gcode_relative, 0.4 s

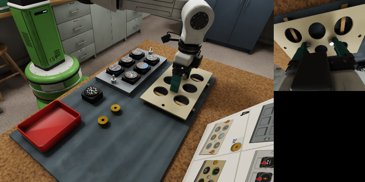R 941 -163 47, 0 0 -100, -6 -100 0, 91. Camera 1037 -670 421, -35 66 -66, 87 50 4

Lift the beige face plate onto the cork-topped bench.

G91 G1 X-0.1 Y0.5 Z-1.8 A0.0 B0.0 C0.0 S81.5
